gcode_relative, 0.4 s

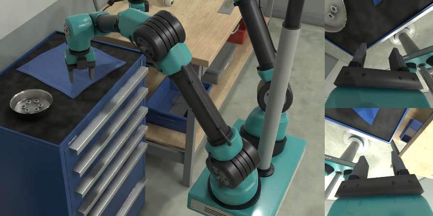R 622 -223 297, 1 -2 -100, 60 -80 2, 59. L 614 171 270, 2 1 -100, -69 -73 -2, 59. Camera -277 1285 1201, 36 -71 -60, -88 -47 2

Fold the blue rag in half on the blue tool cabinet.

T1 G91 G1 X25.6 Y47.0 Z-62.9 A-0.7 B-0.5 C25.4 S43.2
T2 G91 G1 X46.2 Y-43.7 Z-44.5 A1.1 B-0.7 C-29.6 S42.6
